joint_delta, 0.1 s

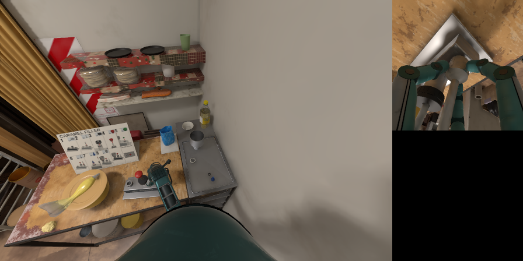R joints -31 4 99 3 -56 -165, 415 246 937, -2 24 -97, -94 -34 -7, 33, tips 0 -24 152, 21 12 152, -22 13 152. Torso joints 840. Base. Head 0 48. Camera 109 0 1733, 67 0 -74, 0 -100 0

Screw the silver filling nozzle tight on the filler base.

R479507498406466653482t500519491i478487487m523486487 B500500500
